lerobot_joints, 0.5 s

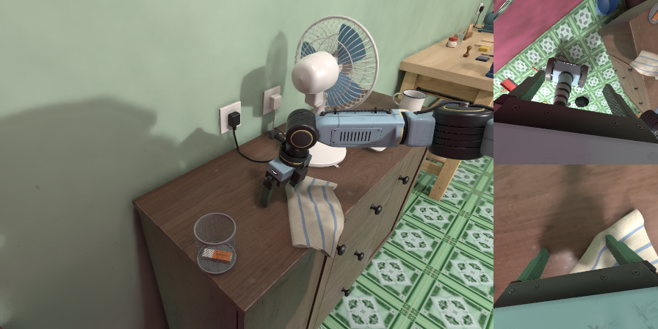R joints 64 54 -63 49 69 -75 39, 528 -586 816, 14 -14 -98, -72 -69 0, 108. L joints 133 1 -105 66 -46 97 -118, 420 -31 1201, 0 0 -100, 0 -100 0, 110. Torso joints 242. Camera 626 23 1337, -1 -81 -58, -100 0 2
{"right_j1.pos": 63.5, "right_j2.pos": 54.5, "right_j3.pos": -63.1, "right_j4.pos": 48.7, "right_j5.pos": 68.7, "right_j6.pos": -74.8, "right_j7.pos": 38.8, "right_grip.pos": 98, "left_j1.pos": 132.6, "left_j2.pos": 1.2, "left_j3.pos": -104.6, "left_j4.pos": 65.8, "left_j5.pos": -46.3, "left_j6.pos": 96.8, "left_j7.pos": -118.2, "left_grip.pos": 100, "t1.pos": 241.9}

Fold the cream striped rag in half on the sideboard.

{"right_j1.pos": 64.6, "right_j2.pos": 51.8, "right_j3.pos": -62.8, "right_j4.pos": 42.9, "right_j5.pos": 66.6, "right_j6.pos": -71.7, "right_j7.pos": 35.8, "right_grip.pos": 98, "left_j1.pos": 132.5, "left_j2.pos": 1.1, "left_j3.pos": -104.6, "left_j4.pos": 65.7, "left_j5.pos": -46.2, "left_j6.pos": 96.9, "left_j7.pos": -118.3, "left_grip.pos": 100, "t1.pos": 241.8}
